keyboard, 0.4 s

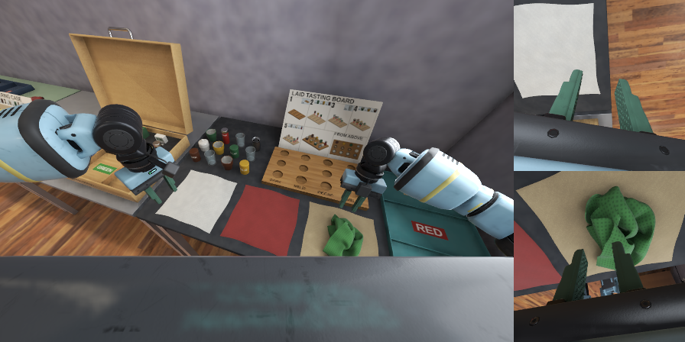R 310 514 295, -14 96 -26, 92 3 -38, 30. L -254 396 266, 0 100 -1, -59 -1 -81, 39. Base. Head 0 49. Camera 1437, 0 75 66, 100 0 0

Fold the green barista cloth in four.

R> d7 f42 w26 k8 e11 j3
